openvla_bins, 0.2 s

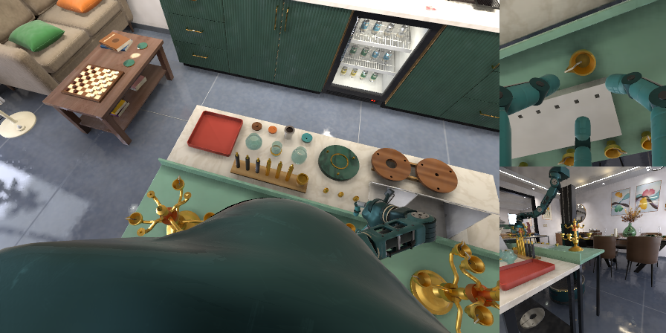R 421 209 807, 0 46 89, 41 81 -42, 54, tips 0 -36 152, 31 18 153, -31 18 152. Base. Camera 1719, 0 -46 -89

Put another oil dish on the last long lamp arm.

128 131 134 128 128 128 94 128 128 128 128 128 128 128 128 128 128 128 128
